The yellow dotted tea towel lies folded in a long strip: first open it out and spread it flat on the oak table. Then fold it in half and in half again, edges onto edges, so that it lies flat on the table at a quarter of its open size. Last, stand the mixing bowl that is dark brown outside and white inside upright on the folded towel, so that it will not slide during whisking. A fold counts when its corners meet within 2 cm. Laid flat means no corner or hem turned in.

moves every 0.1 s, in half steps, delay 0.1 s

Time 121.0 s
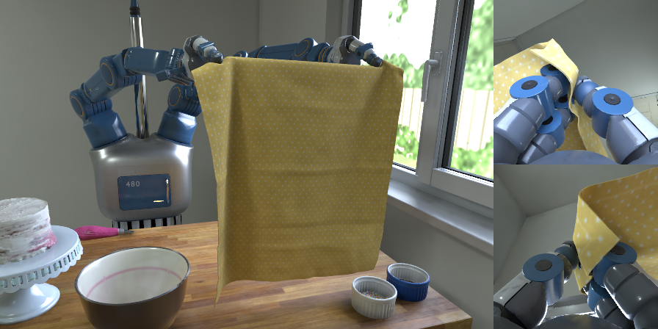C513 R484490415544498410532594514000t500495616i517510620m482509620e406491520 L563490436542513410473407474000t500506616i516491620m483492620e497489549

hold
hold
R498502500500500500500
hold
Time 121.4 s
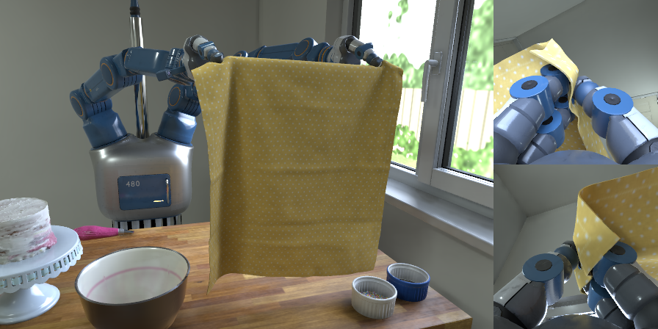C513 R484490416544498410532594514000t500495616i517510620m482509620e406491520 L563490436542513410473407474000t500506616i516491620m483492620e497490549

hold
R496500499
hold
hold
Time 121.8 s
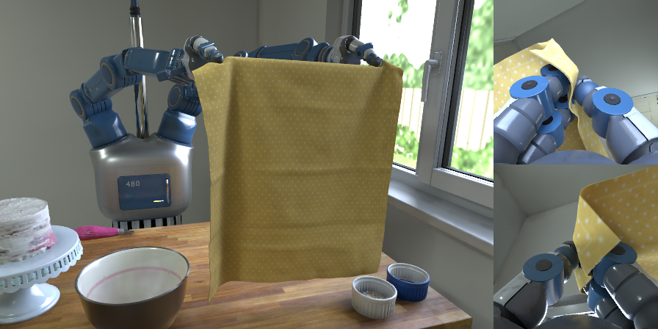C513 R484490416544498410532594514000t500495616i517510620m482509620e406491520 L563490436542513410473407474000t500506616i516491620m483492620e497490549

hold
hold
hold
hold
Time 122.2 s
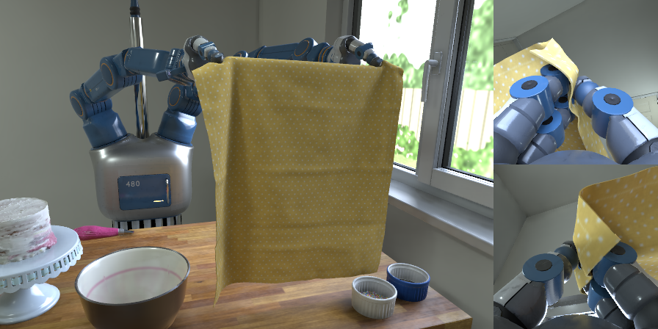C513 R484490416544498410532594514000t500495616i517510620m482509620e406491520 L563490436542513410473407474000t500506616i516491620m483492620e497490549

hold
hold
hold
hold
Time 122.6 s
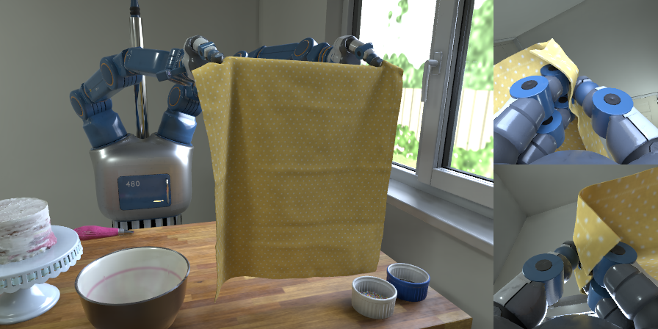C513 R484490416544498410532594514000t500495616i517510620m482509620e406491520 L563490436542513410473407474000t500506616i516491620m483492620e497490549

hold
hold
hold
hold
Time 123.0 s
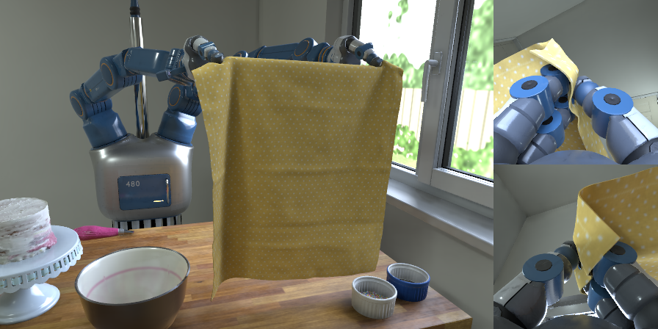C513 R484490416544498410532594514000t500495616i517510620m482509620e406491520 L563490436542513410473407474000t500506616i516491620m483492620e497490549

hold
hold
hold
hold
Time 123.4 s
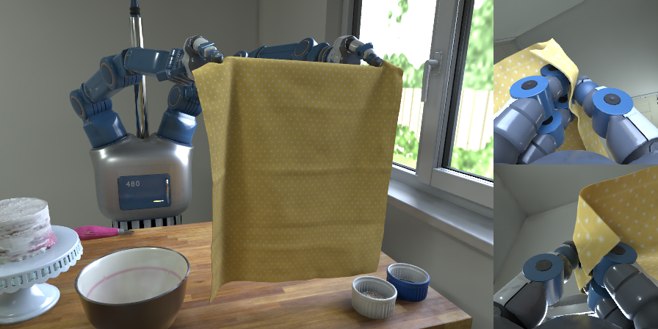C513 R484490416544498410532594514000t500495616i517510620m482509620e406491520 L563490436542513410473407474000t500506616i516491620m483492620e497490549

hold
hold
hold
hold
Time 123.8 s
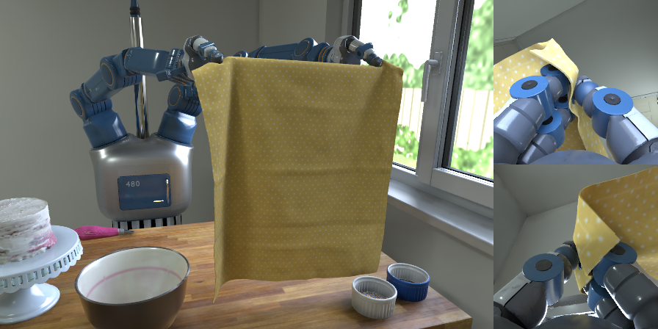C513 R484490416544498410532594514000t500495616i517510620m482509620e406491520 L563490436542513410473407474000t500506616i516491620m483492620e497490549

hold
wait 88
R496504499 L503506503
R497508497 L504510501
R497512495 L502514499
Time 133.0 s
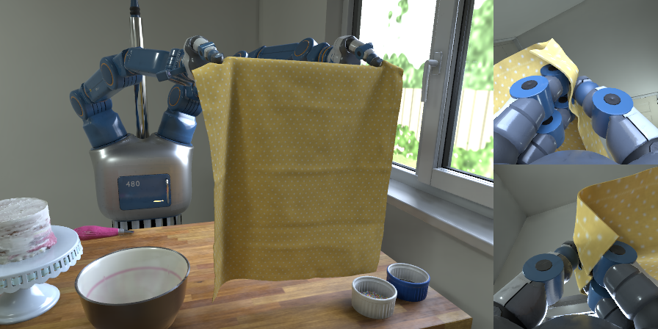C513 R484490416544498410532594514000t500496616i517510620m482509620e406491520 L563490436542513410473407474000t500506616i516491620m483492620e497490549

R497516495 L502516499
R497518497 L504520501
R496518499 L503522503
R495520503 L503522507
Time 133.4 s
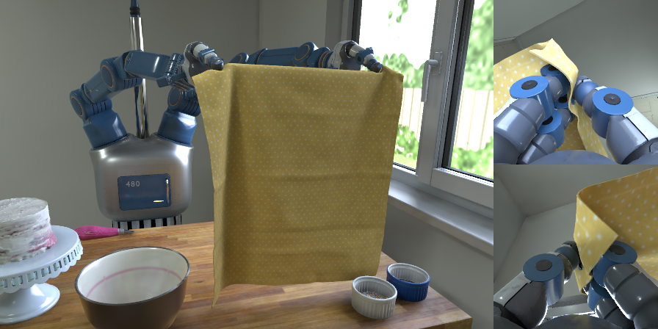C513 R484493415544498410532594514000t500496616i517510620m482509620e406493520 L563493435542513410473407474000t500506616i516491620m483492620e497491549

R494520509 L501522513
R493520513 L498522516
R492520517 L497522520
R491520521 L496522524
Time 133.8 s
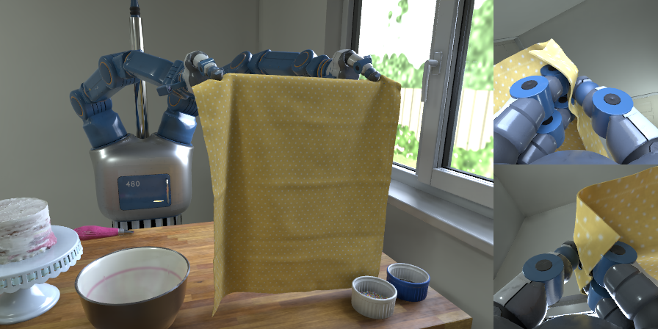C513 R484498417544498410532594514000t500496616i517510620m482509620e405490520 L562497437542513410473407474000t500506616i516491620m483492620e500489552

R491518522 L498520526
R490516524 L498520528
R490518526 L495520530e514482530
R489520528 L495522532e511480531
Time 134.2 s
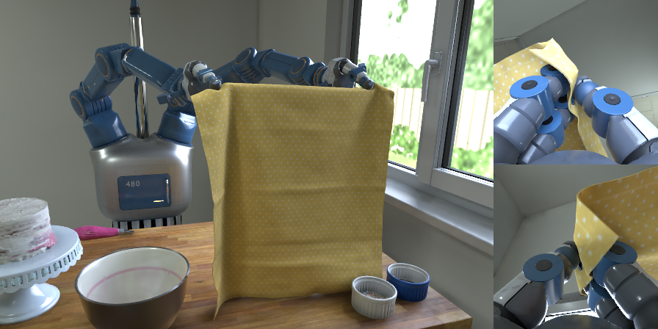C513 R483502421544498410531594514000t500496616i517510620m482509620e403484521 L561501442542513410473407474000t500506616i516491620m483492620e503486559

R489524530 L494524534
R488526532505500503500 L494528536503500503500
R488532534511500507500 L496534536509498506500
R487536538513500507500 L495538540513498507500
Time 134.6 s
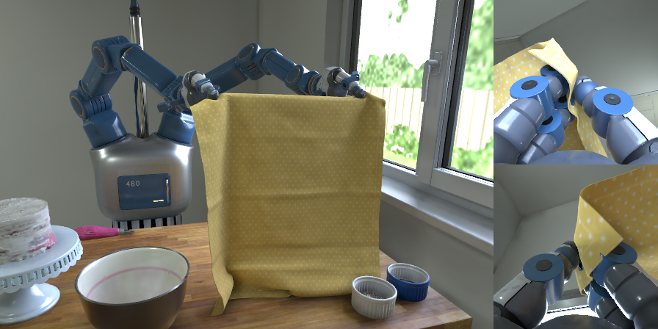C513 R481507428545500410531594515000t500496616i517510620m482509620e400479522 L559506448542514410474407473000t500506616i516491620m483492620e506481566

R485540540514500509500 L490542543514498509500
R485546546518500512500 L491548549514498509500
R484550550520500513500 L491554555516498510500
R483556556520498513500 L490558559518498512500
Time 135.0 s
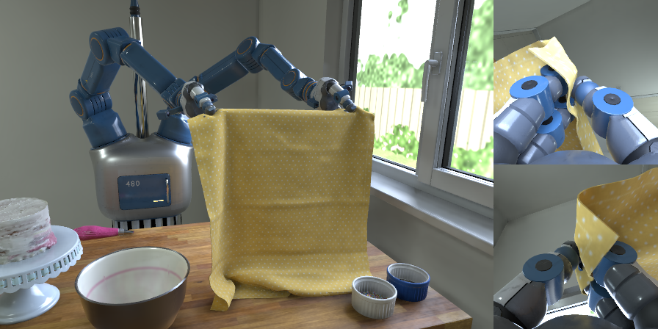C513 R478515436544513411524594525000t500496616i517510620m482509620e398473525 L557515457542525413480409464000t500506616i516491620m483492620e505476571

R482560559522498513500 L487560563520498513500
R480562561523500516500 L485564564522498513500
R479562563523500516500 L487566567522498513500
R481562563523500516500 L487566567522498513500
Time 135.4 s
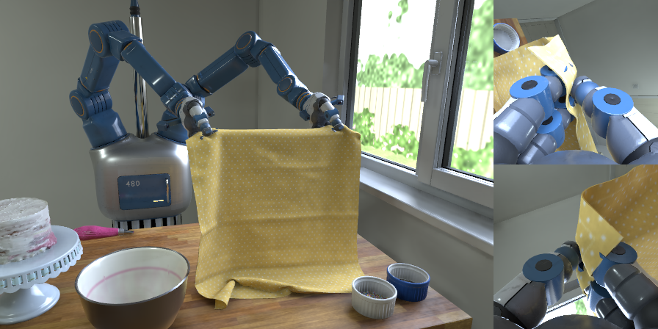C513 R475528449543531415514590540000t500496616i517510620m482509620e397467528 L554527469540541418489413452000t500506616i516491620m483492620e504470577

R481564563523500516500 L486566569521496515500
R481564563523500516500 L487566567521496515500
R481564563525500516500 L487568567522498513500
R481566563525498516500 L487568567522498513500
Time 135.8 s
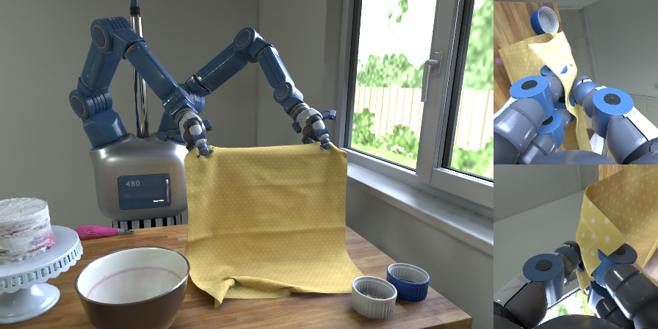C513 R472541463539549422504584555000t500496616i517510620m482509620e398465532 L551541483536556426498421439000t500506616i516491620m483492620e503467581

R481566563523498516500 L484566568522498513500
R481564563523500516500 L484566568522498513500
R479564563523500516500 L486566569521498515500
R481564563523498516500 L487566567521498515500
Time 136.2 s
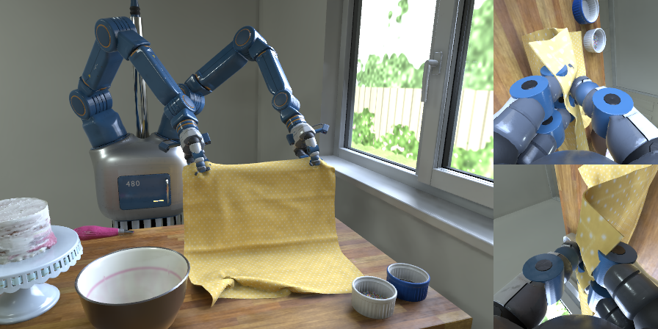C513 R468555476534566433495573568000t500496616i517510620m482509620e400464534 L547555497531570436506431427000t500506616i516491620m483492620e503466583

R481566565525498516500 L487566567522498513500
R481566565525500516500 L485566566524498514500
R481566563523500516500 L484566568524496514500
R481566563523498518500 L485566566522496513500
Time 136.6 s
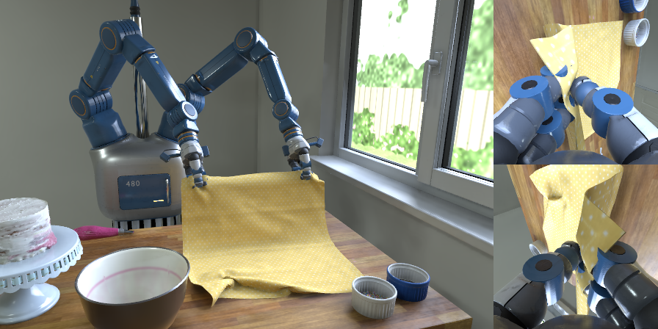C513 R465569490526580446487559580000t500496616i517510620m482509620e403466535 L544569510523582448513445418000t500506616i516491620m483492620e503467582

R479564563523498518500 L485566566522498513500
R481562563523500516500 L487564567520498513500
R482562559524500514500 L485562564520498513500e515524497
R483560556522498513500 L486560558520498513500
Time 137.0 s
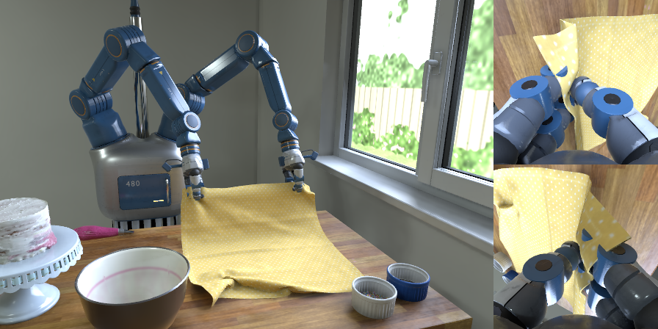C513 R461582503517590460480543588000t500496616i517510620m482509620e407471534 L541582524515591462519459411000t500506616i516491620m483492620e505470580

R482554549518498512500 L488556553516498510500
R484550541514500509500 L491552547513498507500
R487550538510500509500 L492550541511498507500
R489546530507500506500 L494546534
